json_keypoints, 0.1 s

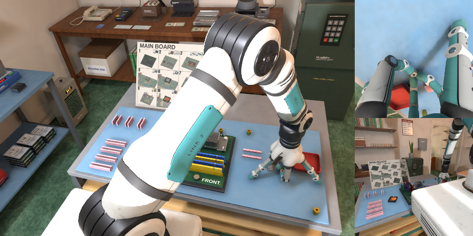R 517 -300 13, 0 0 -100, 99 13 0, 10, tips 0 -13 132, 105 -34 136, 8 11 132, -8 10 132, -107 -35 134. Base. Camera -115 -197 792, 70 28 -65, 29 -95 -10
{"arm": {"points": [516.7, -299.8, 132.7, 501.7, -302.0, 12.8, 531.5, -298.2, 12.7], "thumb": [0.0, -12.7, 132.3], "index": [105.5, -34.3, 135.8], "middle": [7.8, 10.7, 132.4], "ring": [-8.0, 10.5, 132.4], "little": [-106.9, -34.9, 134.2]}, "base": [0.0, 0.0, 0.000]}

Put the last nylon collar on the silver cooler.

{"arm": {"points": [516.1, -296.6, 157.9, 506.1, -297.3, 38.0, 525.9, -295.2, 37.9], "thumb": [0.0, -9.6, 130.3], "index": [103.5, -33.8, 137.6], "middle": [6.1, 7.9, 130.5], "ring": [-6.1, 8.3, 130.7], "little": [-101.0, -32.9, 139.2]}}
